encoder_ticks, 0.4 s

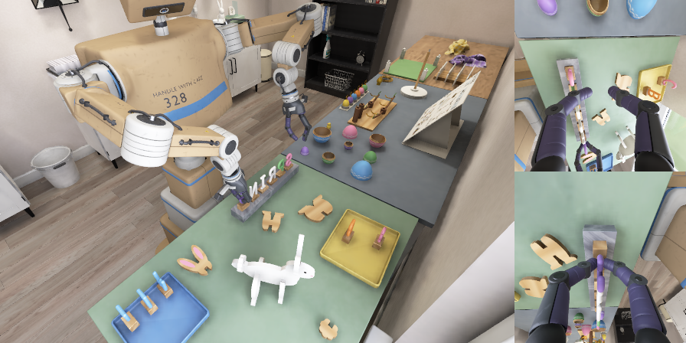R joints 90 7 -118 98 -48 -2 2, 325 -39 845, -4 25 -97, -100 4 5, 4, tips 0 -11 146, 0 10 147. L joints 108 42 -113 133 -71 -19 -3, 370 261 960, 34 -2 -94, 94 -3 34, 23, tips 0 20 146, 0 -20 147. Torso joints 541. Base. Camera 784 -501 1547, -48 58 -66, 78 62 -2
3073,2128,704,3161,1505,2025,2065,4,0,-11,146,0,10,147,3273,2520,758,3560,1235,1833,2016,23,0,20,146,0,-20,147,541,0,0,2048

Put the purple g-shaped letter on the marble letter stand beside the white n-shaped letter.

3068,2135,702,3165,1513,2018,2058,0,0,-6,144,0,3,145,3273,2520,758,3561,1235,1833,2016,23,0,21,145,0,-20,147,541,0,0,2048
